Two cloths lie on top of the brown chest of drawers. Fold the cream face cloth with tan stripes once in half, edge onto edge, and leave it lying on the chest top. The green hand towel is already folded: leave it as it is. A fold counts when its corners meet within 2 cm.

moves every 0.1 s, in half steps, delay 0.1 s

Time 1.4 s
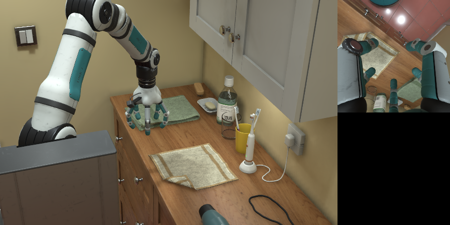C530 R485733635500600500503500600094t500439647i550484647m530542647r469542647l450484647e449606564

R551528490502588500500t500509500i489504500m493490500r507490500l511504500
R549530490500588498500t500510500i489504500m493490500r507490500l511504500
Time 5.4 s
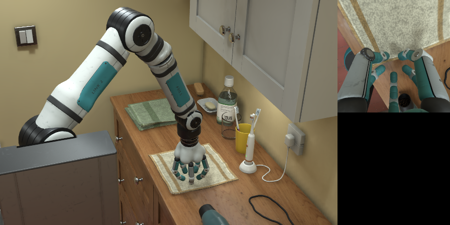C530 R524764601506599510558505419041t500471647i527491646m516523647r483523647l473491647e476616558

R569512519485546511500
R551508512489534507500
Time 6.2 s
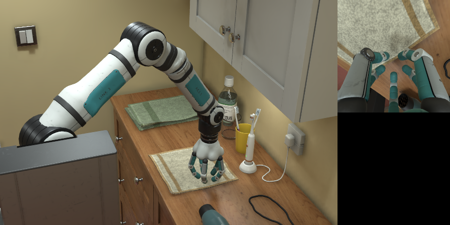C530 R536767604500600500533500406041t500471647i527491646m516523647r483523647l473491647e484628562

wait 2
R498496498
hold
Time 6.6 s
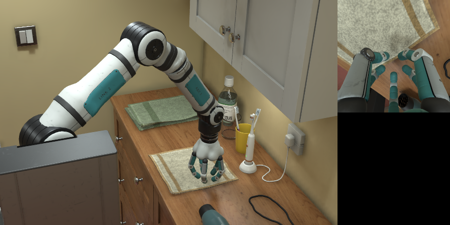C530 R536767604500600500533500406041t500471647i527491646m516523647r483523647l473491647e484627562

hold
Ri503499500l497499500
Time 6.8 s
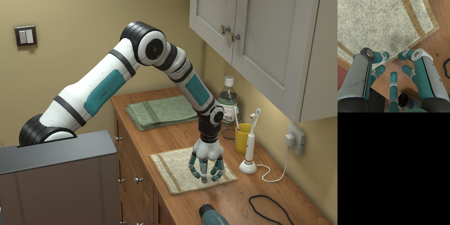C530 R536767604500600500533500406041t500471647i527491646m516523647r483523647l473491647e484627562

Ri509497500l491497500
Ri515495504l485495504
Ri515495503l485495503
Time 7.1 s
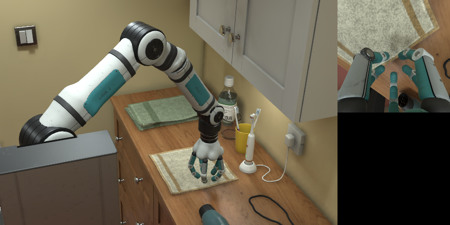C530 R536767604500600500533500406041t500471647i530490646m516523647r483523647l471490647e484627562

Ri515495503l485495503
Ri516495501l484495501
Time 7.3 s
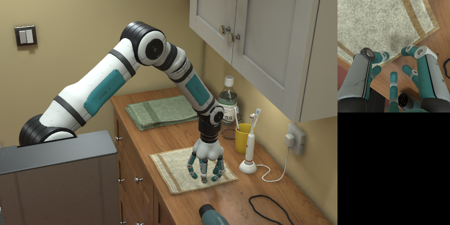C530 R536767604500600500533500406041t500471647i540487649m516523647r483523647l460487649e484627562

Ri516495501l484495501
Ri516495500l484495500
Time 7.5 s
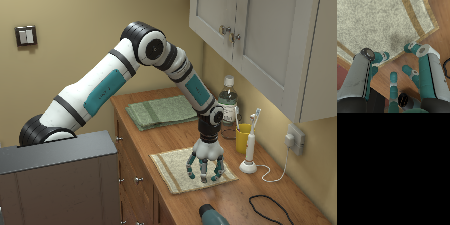C530 R536767604500600500533500406041t500471647i548484650m516523647r483523647l452485650e484627562

Ri516495499l484495499
Ri516495498l484495498
